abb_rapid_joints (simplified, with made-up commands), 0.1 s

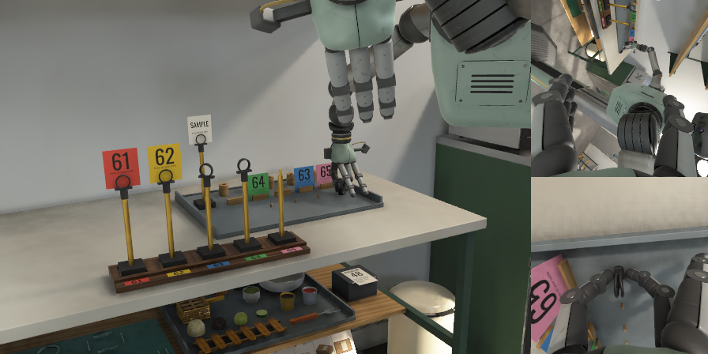R joints 83 73 -125 72 -49 10 -40, 410 -626 30, 0 0 -100, -68 73 0, 17, tips 0 -18 145, 23 100 132, 0 17 146, -23 102 129. L joints 56 142 -61 129 -41 85 -132, 206 365 495, 11 -87 -47, 24 -44 87, 126, tips 0 76 145, 23 -74 147, 0 -74 147, -23 -74 147. Torso joints 894. Base. Camera 101 1000 527, 31 -91 -27, -95 -31 -3
T_ROB_R: MoveAbsJ [82.8,73.1,-124.8,71.7,-49.2,10.1,-40.0], v10, fine, tool0;
T_ROB_R: g_MoveTo 16.9;
T_ROB_R: Set_thumb [0.0,-17.9,145.0];
T_ROB_R: Set_index [23.0,99.9,131.6];
T_ROB_R: Set_middle [0.0,16.7,146.4];
T_ROB_R: Set_ring [-23.0,102.5,129.2];
T_ROB_L: MoveAbsJ [55.8,142.3,-61.0,129.0,-40.8,84.9,-131.6], v10, fine, tool0;
T_ROB_L: g_MoveTo 126.1;
T_ROB_L: Set_thumb [0.0,75.7,144.9];
T_ROB_L: Set_index [23.0,-74.0,146.6];
T_ROB_L: Set_middle [0.0,-74.0,146.6];
T_ROB_L: Set_ring [-23.0,-74.0,146.6];
Set_torso [893.6];
Set_base [0.0,0.0,0.0];

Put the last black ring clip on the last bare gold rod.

T_ROB_R: g_MoveTo 0.0;
T_ROB_R: Set_thumb [0.0,-13.3,145.0];
T_ROB_R: Set_index [23.0,102.1,129.5];
T_ROB_R: Set_middle [0.0,11.0,146.5];
T_ROB_R: Set_ring [-23.0,102.4,129.3];
T_ROB_L: Set_index [23.0,-74.1,146.5];
T_ROB_L: Set_middle [0.0,-74.1,146.5];
T_ROB_L: Set_ring [-23.0,-74.1,146.5];
Set_base [-0.2,-0.1,0.0];
